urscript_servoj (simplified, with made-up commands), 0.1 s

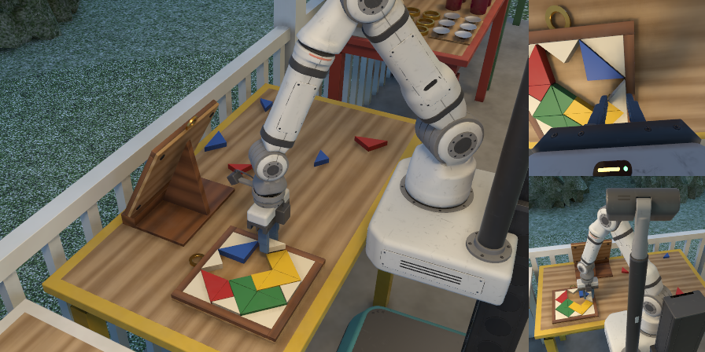R joints -39 30 129 1 21 42, 369 255 50, 0 0 -100, -6 -100 0, 33. Torso joints 505. Base. Camera -35 1140 960, 34 -73 -60, -91 -42 -1
servoj([-0.6851, 0.5176, 2.2512, 0.0171, 0.3734, 0.7253])
rq_move(178)
set_torso([0.505])
set_base([0.000, 0.000, 0.0000])

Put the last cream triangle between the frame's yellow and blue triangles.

servoj([-0.6844, 0.5246, 2.2478, 0.0172, 0.3699, 0.7245])
rq_move(188)
set_base([0.000, 0.000, -0.0001])
